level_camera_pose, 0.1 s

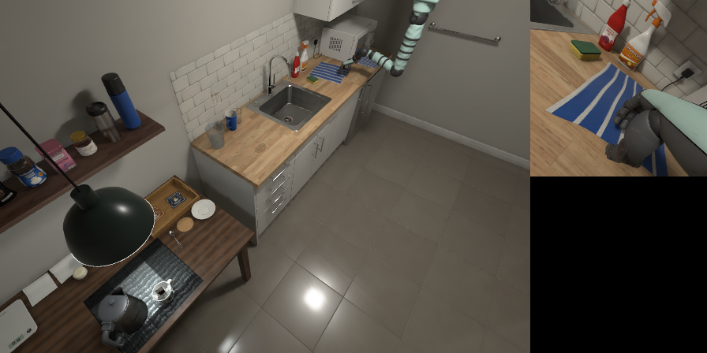R 710 1188 2215, 1 100 -1, -85 1 53, 34, tips 15 22 124, 23 72 126, 5 72 125, -13 71 122, -33 72 109. Base. Camera 1397, -1 77 64, 100 1 0
R678797804501600499415501553034t500500500i500500500m500500500r500500500l500500500 B500500500

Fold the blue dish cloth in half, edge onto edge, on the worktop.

R677801805503600498415503553034i500500499
